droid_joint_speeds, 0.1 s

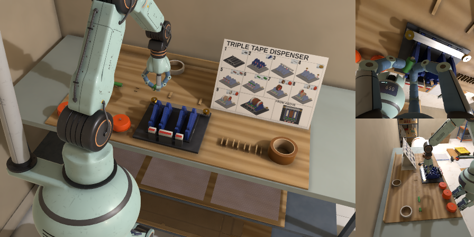R joints 5 22 110 -3 46 93, 417 -51 145, -11 -4 -99, -11 -99 5, 11, tips 0 -29 133, 6 1 133, -6 1 133. Torso joints 280. Base. Camera -612 -445 1035, 69 21 -69, 32 -95 3

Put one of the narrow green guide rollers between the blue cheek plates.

[0.14, 0.01, -0.03, -0.05, 0.18, 0.56, 1.00, 0.000, 0.000, 0.000, 0.000, 0.000, 0.000, 0.000, 0.000, 0.000, 0.000, 0.000, 0.000, 0.00]
